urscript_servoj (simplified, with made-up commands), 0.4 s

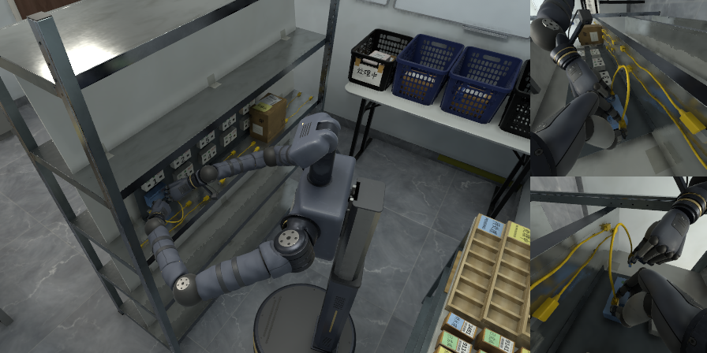R joints 49 27 -58 92 20 -45 -29, 683 -67 90, 79 -23 -57, 29 96 0, 2, tips 15 34 123, 16 58 125, 7 45 63, -10 43 56, -22 42 51. L joints 69 34 -82 78 108 -25 -106, 688 51 97, 79 -23 -57, 29 96 0, 3, tips 15 -34 124, 16 -59 126, 7 -45 62, -10 -43 56, -22 -41 51. Torso joints 755. Base. Camera -26 844 1266, 21 -68 -70, -95 -30 1
right: servoj([0.8630, 0.4636, -1.0200, 1.6086, 0.3566, -0.7828, -0.5078])
right: rq_move(250)
right: set_thumb([0.015, 0.034, 0.123])
right: set_index([0.016, 0.058, 0.125])
right: set_middle([0.007, 0.045, 0.063])
right: set_ring([-0.010, 0.043, 0.056])
right: set_little([-0.022, 0.042, 0.051])
left: servoj([1.2115, 0.5914, -1.4248, 1.3612, 1.8768, -0.4400, -1.8425])
left: rq_move(248)
left: set_thumb([0.015, -0.034, 0.124])
left: set_index([0.016, -0.059, 0.126])
left: set_middle([0.007, -0.045, 0.062])
left: set_ring([-0.010, -0.043, 0.056])
left: set_little([-0.022, -0.041, 0.051])
set_torso([0.755])
set_base([0.000, 0.000, 0.0000])

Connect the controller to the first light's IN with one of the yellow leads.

right: servoj([0.8802, 0.4637, -1.0228, 1.5706, 0.3842, -0.7575, -0.5284])
right: rq_move(254)
right: set_thumb([0.019, 0.063, 0.110])
right: set_index([0.022, 0.028, 0.110])
right: set_ring([-0.010, 0.043, 0.055])
right: set_little([-0.021, 0.041, 0.052])
left: servoj([1.2094, 0.5857, -1.4217, 1.3514, 1.8809, -0.4439, -1.8495])
left: rq_move(255)
left: set_thumb([0.016, -0.048, 0.120])
left: set_index([0.018, -0.045, 0.121])
set_base([0.000, 0.000, -0.0002])
